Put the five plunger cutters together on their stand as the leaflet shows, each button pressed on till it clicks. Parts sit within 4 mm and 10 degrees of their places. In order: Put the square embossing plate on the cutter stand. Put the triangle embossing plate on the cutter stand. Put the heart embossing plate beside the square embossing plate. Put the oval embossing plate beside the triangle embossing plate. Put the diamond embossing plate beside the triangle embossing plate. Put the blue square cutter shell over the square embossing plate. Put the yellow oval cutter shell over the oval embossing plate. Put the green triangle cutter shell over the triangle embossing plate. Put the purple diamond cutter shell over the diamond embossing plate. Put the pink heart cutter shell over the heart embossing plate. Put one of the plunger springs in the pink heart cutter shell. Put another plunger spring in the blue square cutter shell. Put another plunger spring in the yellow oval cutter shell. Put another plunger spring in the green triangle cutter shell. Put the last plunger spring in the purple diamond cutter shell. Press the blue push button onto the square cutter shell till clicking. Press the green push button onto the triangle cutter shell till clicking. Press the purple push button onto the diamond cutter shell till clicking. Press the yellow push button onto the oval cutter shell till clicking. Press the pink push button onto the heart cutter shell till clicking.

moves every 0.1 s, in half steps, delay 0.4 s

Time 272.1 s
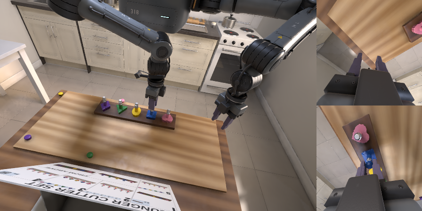C543 R511624382500600500467500406022e446521377 L580611352500600500449500586042e633512392

R498486501
R499488498
hold
R500498500
hold
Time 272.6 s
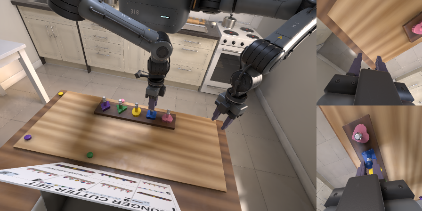C543 R511623382500600499467499406022e446520376 L580611352500600500449500586042e633512392

hold
R500506500
R500510500
R500510500
R500508500500500500520
hold
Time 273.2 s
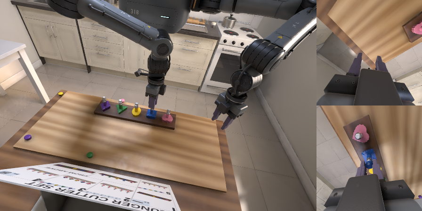C543 R511622382500600499467499406022e446520376 L580611352500600500449500586042e633512392

R500502500
hold
R500500500
hold
hold
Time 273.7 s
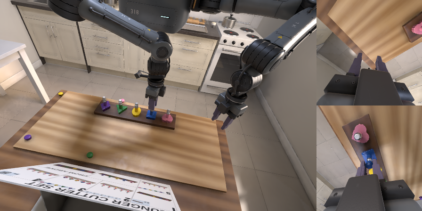C543 R511624382500600499467499406027e446521377 L580611352500600500449500586042e633512392

hold
R500486500
R498472499
R488472487e485476498
R474482475500502500500e472478498
R451494456502504499500e452486500
R434504441502504499500e440490503
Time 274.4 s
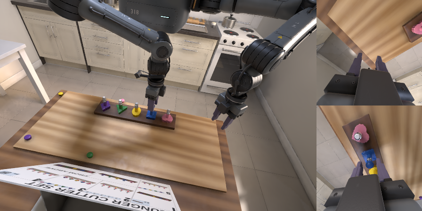C543 R511622382500600499467499406042e445520376 L580611352500600500449500586042e633512392

R428510434500504500500
R428512434500504500500
R427514432500504500500
R428516434500506500500
R428520436
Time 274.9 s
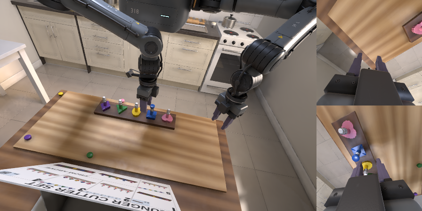C543 R501619372500600500465500406042e436516377 L580611352500600500449500586042e633512392

R430522434500504500500e470502505
R428522434500506500500e476502505
R430522434498504501500
R430526435498504501500
R431528437500504500500
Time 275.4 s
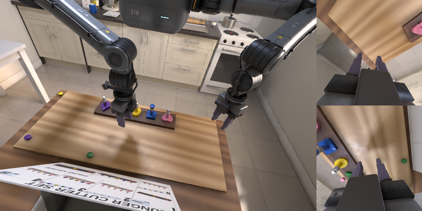C543 R479624352500600500461500408042e421517379 L580611352500600500449500586042e633512392

R436530442500504500500
R445530450498504501500
R462526465498504501500
R480518481
R491512492
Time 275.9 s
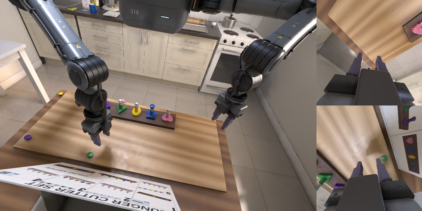C543 R459631333500600500457501410042e418522380 L580611352500600500449500586042e633512392

R497508497
R499504498
hold
hold
R500514500
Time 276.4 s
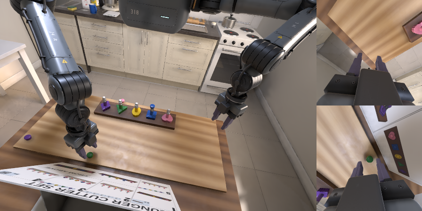C543 R452637327500600500455500411042e420526380 L580611352500600500449500586042e633512392

R499528498
R500530500
R500524500500500500471
R500516500
R500510500
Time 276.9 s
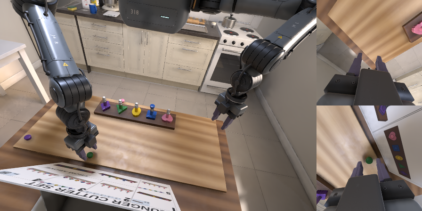C543 R452640326500600500455500411042e421528380 L580611352500600500449500586042e633512392

R499504498
hold
hold
hold
hold
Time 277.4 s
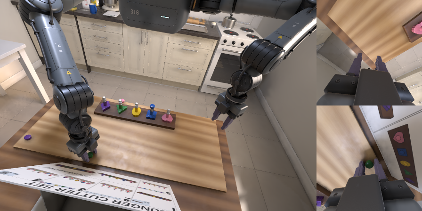C543 R452644326500600500455500411024e422531380 L580611352500600500449500586042e633512392

R500500500
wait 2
R501486504
R503470511
R510458534
R521452563
R527452582
R529456589e458464513
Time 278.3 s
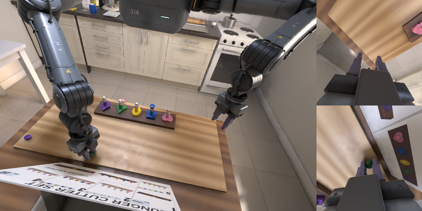C543 R452642327500600500455500411021e422531380 L580611352500600500449500586042e633512392

R530460591e466468512
R530462593e472474513
R531464595e478480511
R533466595e490482507
R531472597
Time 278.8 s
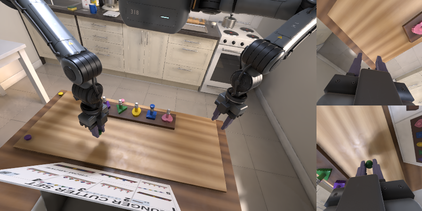C543 R459628349500600499455499411021e407519384 L580611352500600500449500586042e633512392

R531474597
R527480584
R523490570
R517498549
R509504529e513498494
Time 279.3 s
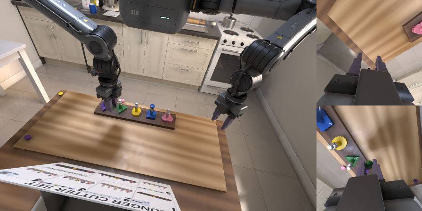C543 R468619376500600499455499411021e404515386 L580611352500600500449500586042e633512392

R504506513e511502495
R504506505e506508498
Re502504499 Le498502499
hold
hold
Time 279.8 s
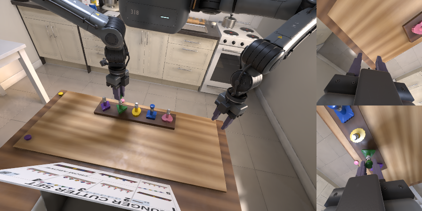C543 R471618388500600500455500411021e407515384 L580611352500600500449500586042e633512392

hold
R500510500
R499520498
R501520498
R499518498
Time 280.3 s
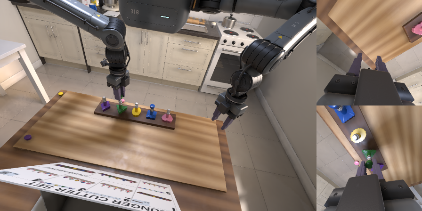C543 R472619388500600500455500411021e407516384 L580611352500600500449500586042e633511392

R500518500
R500518500
R500510500
hold
R501500502
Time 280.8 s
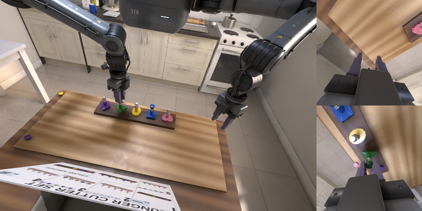C543 R472624388500600500455500411022e408520384 L580611352500600500449500586042e633511392

R501492502
R500488500
R499488498
R500492500
hold
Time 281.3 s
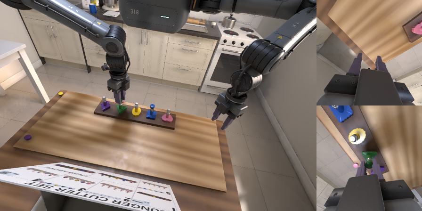C543 R472624388500600500455500411021e408520384 L580611352500600500449500586042e633511392

hold
hold
R500506500
R500512500
R500512500
R500508500500500500520
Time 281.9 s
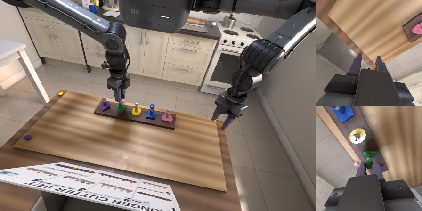C543 R472622388500600500455500411021e407518384 L580611352500600500449500586042e633511392

hold
hold
hold
hold
hold
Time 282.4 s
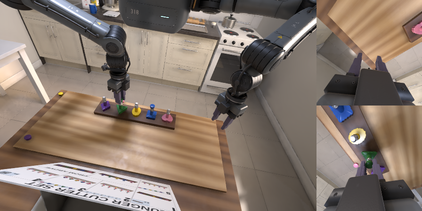C543 R472624388500600500455500411021e408520384 L580611352500600500449500586042e633511392

hold
hold
R498484501
R495470497
R480474489
R463484480e466478519
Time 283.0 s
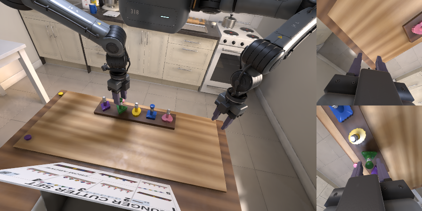C543 R472624388500600500455500411041e408520384 L580611352500600500449500586042e633511392

R438494469e447478531 Le502500501
R416500458
R408506453
R409512454
R408512453
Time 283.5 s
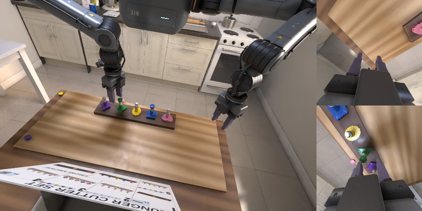C543 R464619384500600500455500411041e399514388 L580611352500600500449500586042e633512392

R408514451e459494537
R410516452
R411516454
R411518454e471518530
R409518454e477526526
